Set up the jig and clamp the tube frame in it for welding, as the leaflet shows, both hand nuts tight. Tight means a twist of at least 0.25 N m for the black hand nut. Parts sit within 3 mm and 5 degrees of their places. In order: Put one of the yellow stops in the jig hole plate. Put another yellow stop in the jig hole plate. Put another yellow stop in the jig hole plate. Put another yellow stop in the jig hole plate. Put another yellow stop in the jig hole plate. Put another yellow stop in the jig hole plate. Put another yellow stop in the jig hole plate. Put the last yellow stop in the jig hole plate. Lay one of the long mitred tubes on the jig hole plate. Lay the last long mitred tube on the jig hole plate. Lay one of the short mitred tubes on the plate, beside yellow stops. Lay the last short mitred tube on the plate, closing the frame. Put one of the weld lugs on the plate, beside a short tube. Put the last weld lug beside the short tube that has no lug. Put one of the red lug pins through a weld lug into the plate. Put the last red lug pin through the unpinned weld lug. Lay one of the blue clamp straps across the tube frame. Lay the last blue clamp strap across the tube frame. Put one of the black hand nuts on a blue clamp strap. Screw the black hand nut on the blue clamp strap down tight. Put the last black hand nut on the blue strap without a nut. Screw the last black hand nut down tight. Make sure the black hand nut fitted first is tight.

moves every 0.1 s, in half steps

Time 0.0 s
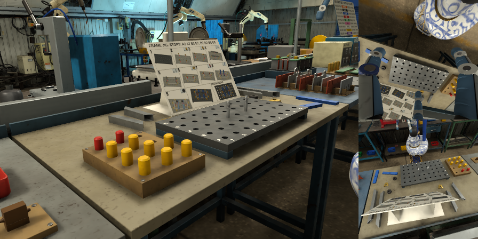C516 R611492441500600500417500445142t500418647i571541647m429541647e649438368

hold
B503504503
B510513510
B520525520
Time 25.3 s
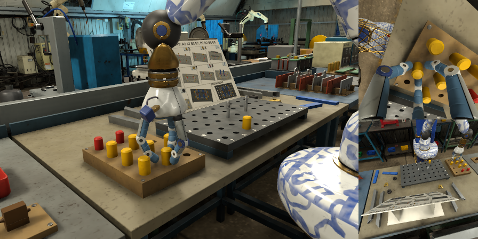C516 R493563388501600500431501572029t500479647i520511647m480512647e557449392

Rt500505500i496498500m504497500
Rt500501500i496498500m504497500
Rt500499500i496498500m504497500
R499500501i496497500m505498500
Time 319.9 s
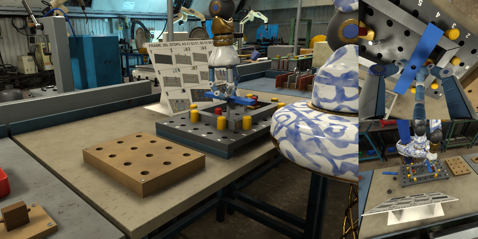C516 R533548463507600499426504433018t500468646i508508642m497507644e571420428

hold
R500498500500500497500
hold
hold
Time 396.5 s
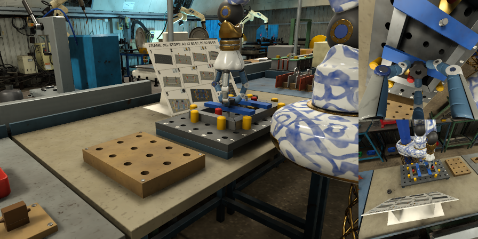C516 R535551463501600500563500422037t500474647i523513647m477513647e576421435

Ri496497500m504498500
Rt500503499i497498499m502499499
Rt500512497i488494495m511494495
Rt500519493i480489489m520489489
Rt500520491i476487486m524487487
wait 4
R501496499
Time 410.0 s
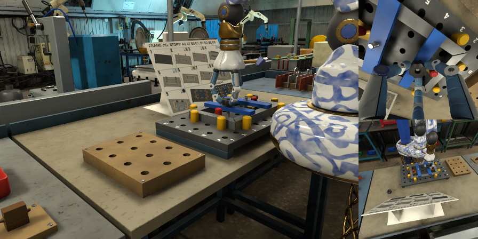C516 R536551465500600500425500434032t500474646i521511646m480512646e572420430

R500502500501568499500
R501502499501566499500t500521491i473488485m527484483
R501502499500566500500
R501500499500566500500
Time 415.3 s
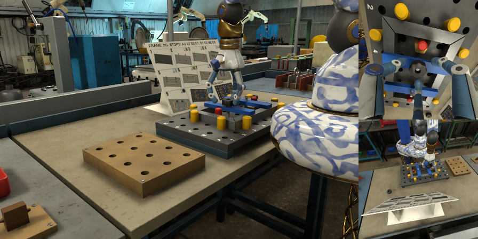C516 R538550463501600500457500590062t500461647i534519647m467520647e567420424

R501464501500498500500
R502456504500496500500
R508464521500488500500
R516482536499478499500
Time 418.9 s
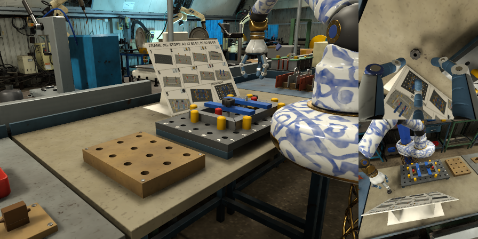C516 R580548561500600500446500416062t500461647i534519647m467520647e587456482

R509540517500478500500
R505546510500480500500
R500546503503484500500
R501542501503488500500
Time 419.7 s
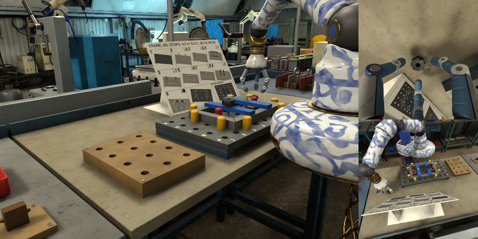C516 R581563562500600499462500407062t500461647i534519647m467520647e588466486

R499510501501498501500
hold
hold
hold
hold
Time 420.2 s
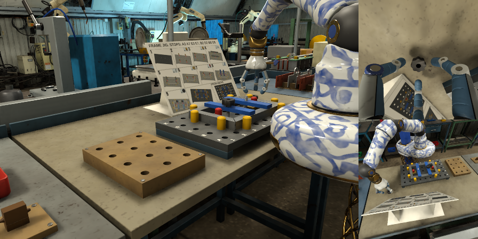C516 R581564563500600500463500407062t500461647i534519647m467520647e589466487

R500500497500498500500
R499502499500496500500
R499504499500494500500
R497506500500492500500
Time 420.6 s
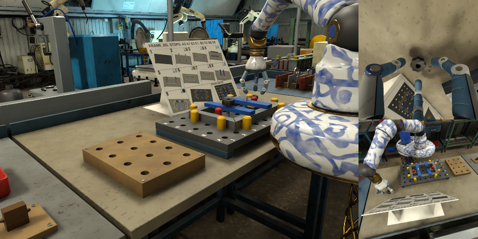C516 R580564562500600500466500406062t500461647i534519647m467520647e589466487

R497506500500492500500
R497506500500492500500
R499506499500492500500
R499506499500492500500
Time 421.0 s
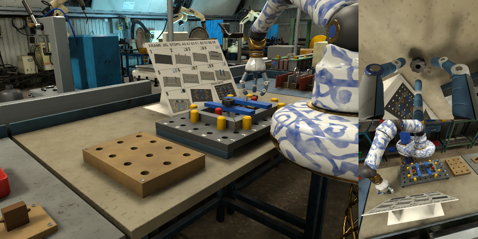C516 R580566562500600500472500404062t500461647i534519647m467520647e589467487

R497506500500492500500
R497508500500492500500
R499512499
R500516497
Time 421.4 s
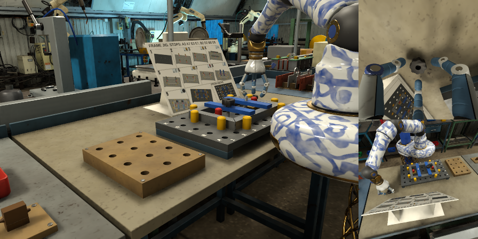C516 R579568562500600500476500403062t500461647i534519647m467520647e589468487

R499518499
R500516500
R500510500
R500506500
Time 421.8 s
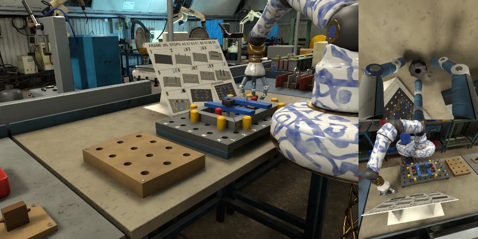C516 R579571562500600500476500403062t500461647i534519647m467520647e589470488

R500504500
hold
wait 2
Rt500505500i495497500m505497500
R500500500
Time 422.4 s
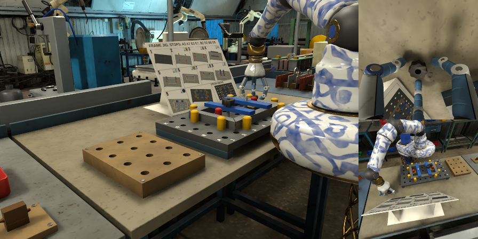C516 R579571562500600500476500403060t500462647i533519647m467519647e589470488

R501502501t500505500i495497500m505497500
Rt500505500i495497500m505497500
R500500500t500505500i495497500m505497500
Rt500505500i495497500m505497500
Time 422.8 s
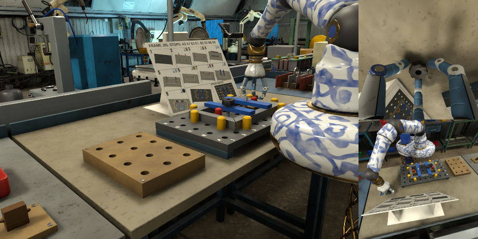C516 R580572562500600500476500403045t500470647i526515647m474515647e589470488

Rt500505500i495497500m505497500
Rt500505500i495497500m505497500
Rt500505500i495497500m505497500
Rt500501500i497499499m502499499
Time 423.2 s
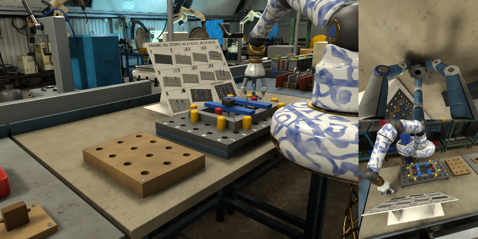C516 R579571562500600500476500403035t500474647i522513648m478513648e589470488

Rt500507497i490494495m510494495
Rt500514494i482489490m518489490
Rt500518492i478487488m522487488
hold
hold
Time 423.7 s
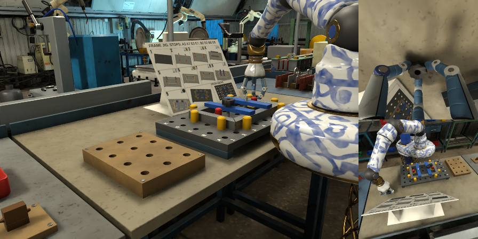C516 R579571562500600500476500403032t500475646i521512646m480512646e589470488

hold
Rm520487489
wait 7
R500488500
R500476500
R500462497
R500450497
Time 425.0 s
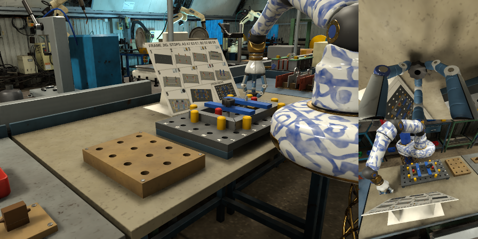C516 R579567562500600500476500403032t500475646i520512646m480512646e589468487

R500436497500498500500
R500424497
R496416483500496500500
R489414465499492499500
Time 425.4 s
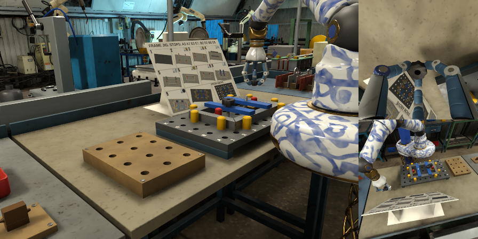C516 R579552561500600501477500403032t500475646i520512646m480512646e589459483

R479432440499484499500t500518492i480487489m519487489
R473458420499478499500
R471478408499476501500
R469490404499476501500
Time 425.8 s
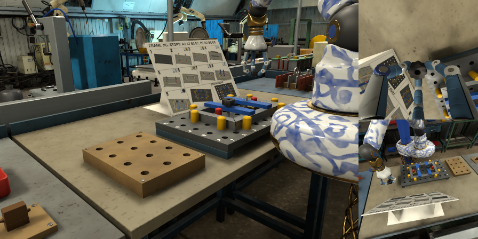C516 R574542546500600501491501400032t500475646i520512646m480512646e589442471

R466496401497474500500
R466500404499474499500e510452447
R468500408497476500500e519460452
R471500413497478500500e511466456
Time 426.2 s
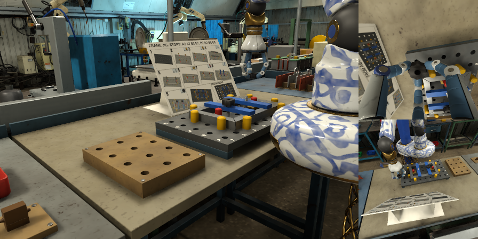C516 R567542526500600501508501400032t500475646i520512646m480512646e590432460

R472500418497478500500
R473500423499478501500
R477500427499480501500
R479500429497482500500
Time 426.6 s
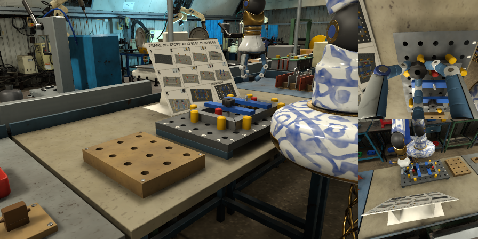C516 R562542509500600501524501403032t500475646i520512646m480512646e590426450

R479498434499482499500
R480498441499484499500
R482498446499486501500i481486489m519486489
R484498447499486501500
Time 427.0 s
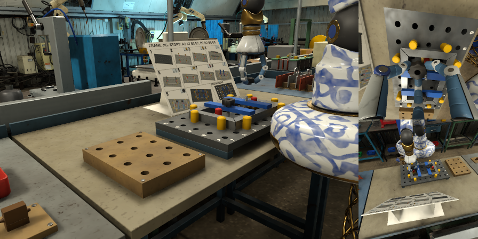C516 R557542496500600500535500406032t500475646i520512646m480512646e589422443

R485500451500488500500
R487502455499488499500
R487502461497490500500
R489502465497490500500
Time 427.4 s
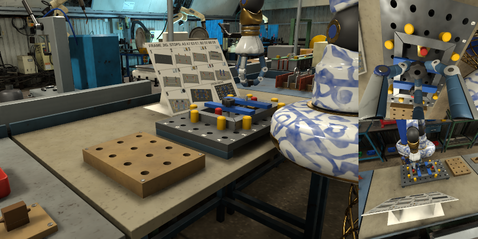C516 R554542487500600500543500410032t500475646i520511646m480512646e588420437

R490504472500492500500
R492508476500494500500i481487490m518485490
R495510485
R500514492499498501500
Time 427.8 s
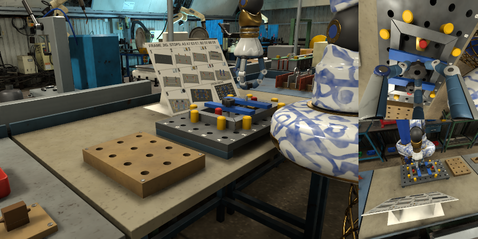C516 R553544482500600500547500412032t500475646i520511646m480511646e587419436

R500512497
R500510500
hold
hold
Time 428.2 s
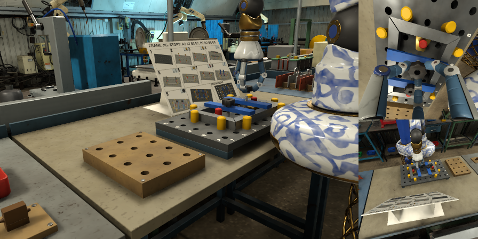C516 R553546481500600500547500412032t500475646i520511646m480511646e587420437

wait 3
R500500500t500518491i482486490
R501502499
R501504499503500500500
R500504497
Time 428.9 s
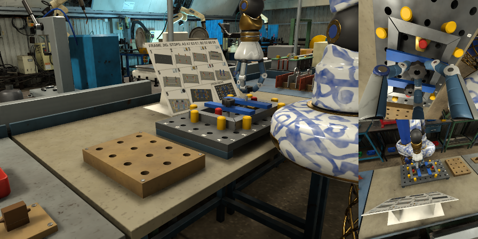C516 R553546481499600500547501412032t500475646i520511646m480511646e587420437

R500504497
R500504497
R499506499501500501500
R499506499
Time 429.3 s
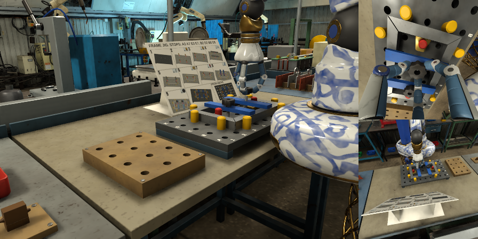C516 R553547481499600501547502412032t500475646i520511646m480511646e587420437

R499506499
R500504500
R500504500
R500506500
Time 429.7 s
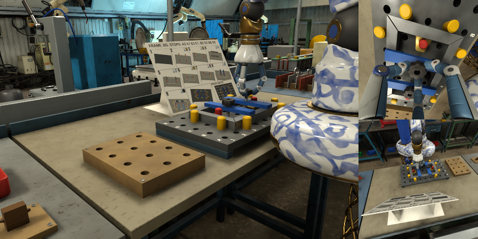C516 R552549481499600502547502412032t500475646i520511646m480511646e587420438

R500506500
R501506501
R501506501
R500504500
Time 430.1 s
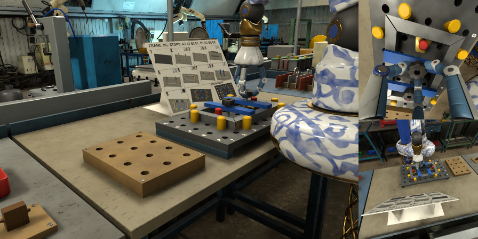C516 R553550481499600502547502412032t500475646i520511646m480511646e586421439

R500504500i483486490m517485489e506502508
R500506500e509504511
R500506500
R500504500
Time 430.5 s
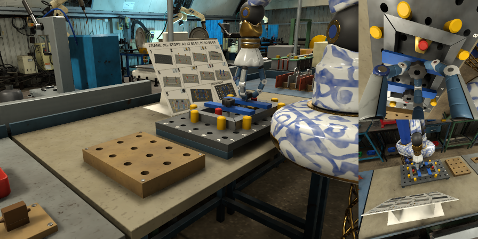C516 R553551481499600502547502412032t500475646i520511646m480511646e587421441

R500500500
hold
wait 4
R499500501500502500500
R499500501500514500500
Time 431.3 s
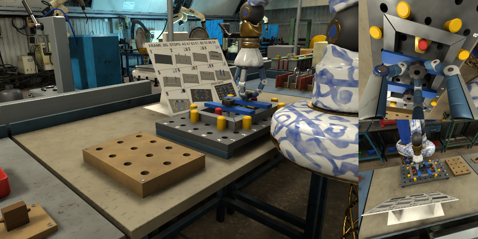C516 R553551481499600502546502411032t500474646i521511646m480511646e587421441

R500500500500530500500
R500502500500548500500
R499502501499566501500t500519491m516485490
R499500501499582501500
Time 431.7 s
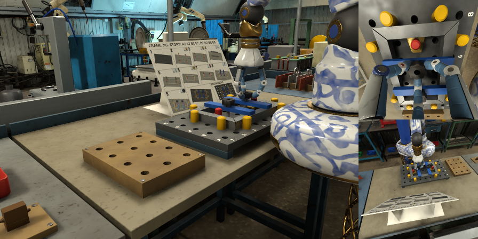C516 R553551481499600501509501400032t500474646i521510646m480511646e586421440

R499500501499596501500
R497502500500602500500
R497502500500602500500
R499500501499604501500
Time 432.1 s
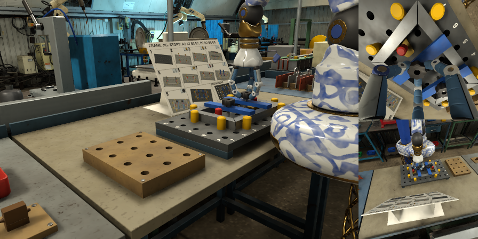C516 R553551482500600502441501419032t500474646i521510646m480511646e583421439

R499500501499604501500
R500500500499602501500i483488491
R500502500499602501500
R500502500499602501500
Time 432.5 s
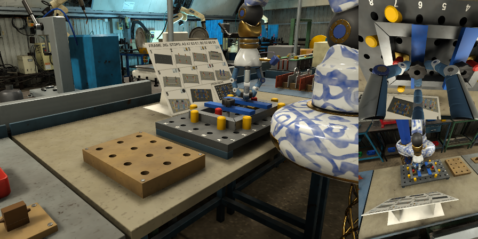C516 R554551482499600501402500480032t500474646i520511646m480511646e580421437

R500500500500602500500
R500502500500602500500
R500502500500604503500
R500500500500602503500
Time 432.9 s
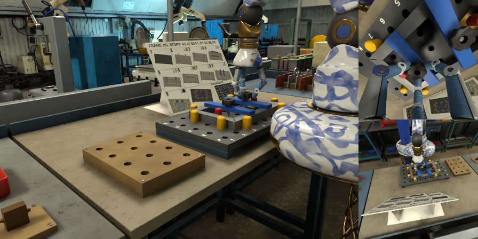C516 R555551482499600501414499551032t500474646i520511646m480511646e577421436

R500500500499602501500
R500502500499602501500
R500502500499604501500
R500502500499602501500
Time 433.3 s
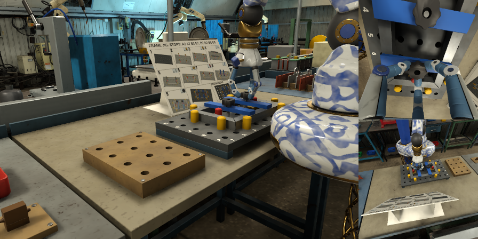C516 R555551481499600501471499596032t500475646i520511646m480511646e574421434

R500500500500602500500
R501502499501602501500
R501502499500602503500
R501502499499602501500
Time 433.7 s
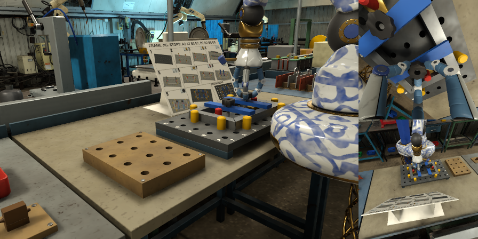C516 R555551480499600501543500590032t500475645i520511646m480511646e571421433

R500502500499602501500
R499500499500602500500
R500500497500602500500
R499502499501602501500t500519492i484486491m516484490
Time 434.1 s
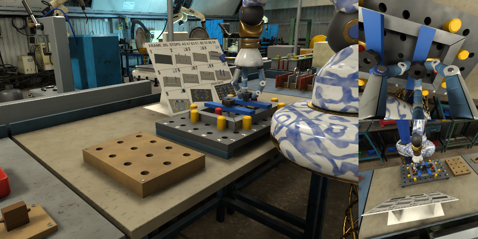C516 R554551480499600501592500538032t500475645i520511646m480511646e567422431

R499502499500602503500
R499502499500602503500
R499502499499602501500
R499502499500602500500
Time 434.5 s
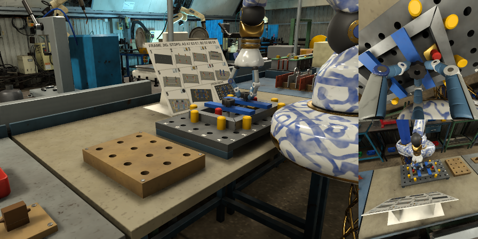C516 R553551480499600501594501466032t500474646i521511646m480511646e562423428

R499502499500602500500
R499500499499602501500
R499502499499600501500
R499502499500588500500
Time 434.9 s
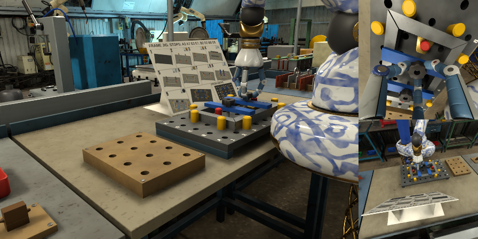C516 R553551481499600501549501413032t500474646i521510646m480511646e556426425

R497502500500572500500
R499502501500554500500
R500500500500538500500
R500502500500518500500
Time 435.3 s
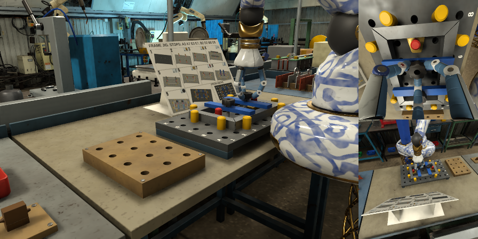C516 R553551481500600502515502401032t500474646i521510646m480511646e551428422

R500502500500506500500
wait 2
R500500500500500500500t500514495i489491495m512490494
Rt500504499i497497499m503496499
R501502501t500499500i501500500m499500500
R501502501500498500500t500499500i501501500m499500500
